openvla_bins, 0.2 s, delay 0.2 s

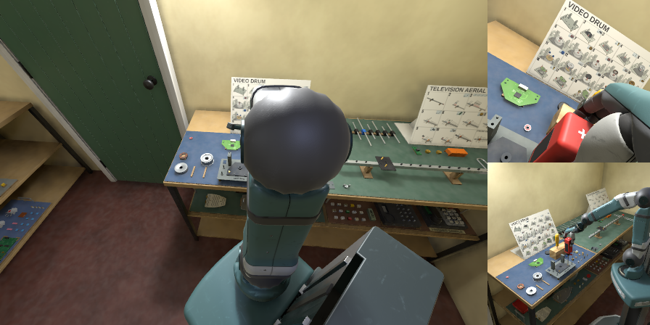R 27 -71 759, -17 64 75, 25 -71 66, 37, tips 15 19 124, 21 70 125, 4 73 125. Base. Head -43 49. Camera 735, 0 -66 -75

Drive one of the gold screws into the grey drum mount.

128 128 129 128 128 128 58 129 128 128 128 128 128 128 128 128 128 128 128 128 128
